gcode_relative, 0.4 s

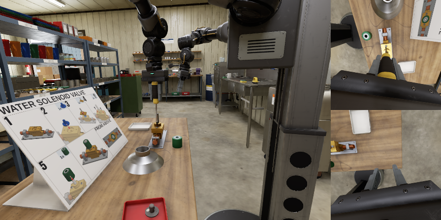R 403 -296 203, 23 9 -97, 37 -93 0, 38. L 427 39 211, 1 -1 -100, 99 -11 1, 29. Camera 138 759 336, 31 -92 -23, -95 -32 -3

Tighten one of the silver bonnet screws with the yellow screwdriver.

T2 G91 G1 X0.5 Y0.0 Z-1.0 A0.0 B0.2 C50.3 S0.2
